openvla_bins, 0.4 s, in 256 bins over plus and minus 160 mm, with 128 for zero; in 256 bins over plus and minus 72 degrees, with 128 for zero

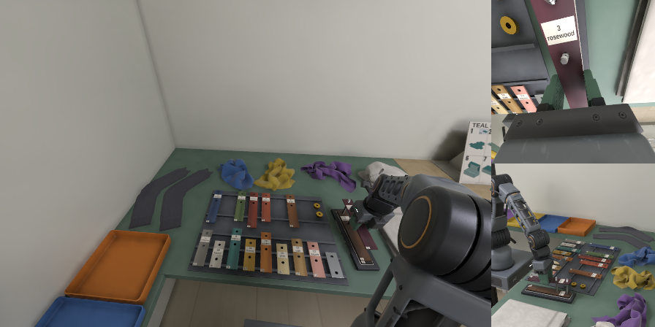R 393 207 630, 0 72 69, 100 1 -1, 35. Base. Camera 628, 0 -80 -59

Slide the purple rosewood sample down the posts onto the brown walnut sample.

127 147 141 128 128 128 81 128 128 128
